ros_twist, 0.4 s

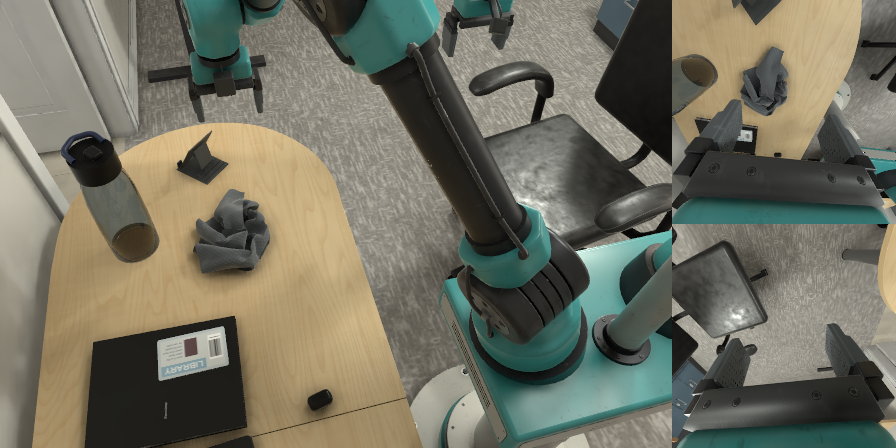R 526 67 291, 0 0 -100, 0 100 0, 94. L 485 552 263, 0 0 -100, 0 -100 0, 94. Camera -286 546 862, 60 -15 -78, -24 -97 0

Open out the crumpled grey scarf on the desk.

right_twist: {linear: {x: 0.000, y: 0.000, z: 0.000}, angular: {x: 0.00, y: 0.00, z: 0.00}}
right_gripper: {position: 0.094}
left_twist: {linear: {x: 0.003, y: 0.002, z: -0.025}, angular: {x: 0.00, y: 0.00, z: 0.02}}
left_gripper: {position: 0.062}
